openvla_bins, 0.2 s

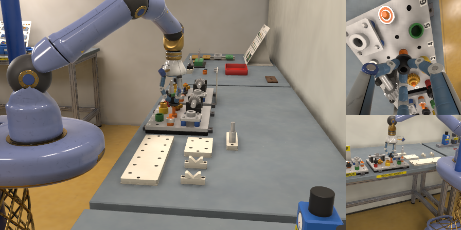R 4 -64 1403, 1 95 30, -54 -25 81, 18, tips 0 -16 146, 15 9 146, -15 8 146. Base. Camera 446, -1 -95 -30

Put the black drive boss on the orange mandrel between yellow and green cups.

128 129 128 127 128 127 6 128 128 128 128 128 128 128 128 128 128 128 128
